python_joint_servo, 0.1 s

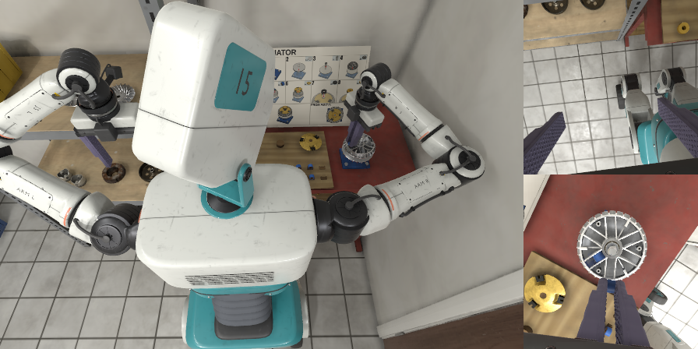R joints 89 72 -76 106 -86 102 -76, 416 -381 138, 0 1 -100, -94 -35 0, 11. L joints 134 60 -77 125 -38 114 -101, 231 240 331, 0 0 -100, 0 -100 0, 128. Torso joints 304. Base. Camera -215 -67 912, 55 0 -83, -4 -100 -2
right.servo_j([1.555, 1.261, -1.333, 1.851, -1.504, 1.783, -1.331])
right.gripper.move(0.011)
left.servo_j([2.344, 1.049, -1.350, 2.179, -0.672, 1.997, -1.756])
left.gripper.move(0.128)
torso.move(0.304)
base.move(0.000, 0.000, 0.000)

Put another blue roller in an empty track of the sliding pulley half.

right.servo_j([1.532, 1.250, -1.346, 1.807, -1.540, 1.762, -1.421])
right.gripper.move(0.000)
